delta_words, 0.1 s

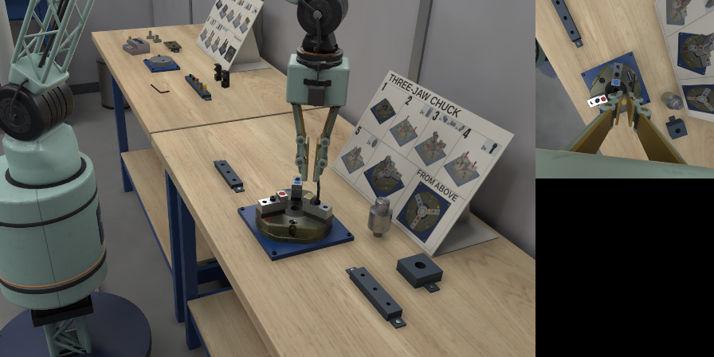R 110 568 1035, 0 100 -1, 99 0 -11, 12. Base. Camera 717, 1 50 87, 100 -3 0

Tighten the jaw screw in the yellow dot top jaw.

R right 11 down 6 near 17 tipnear 3 ccw 1 open 10 B500500500
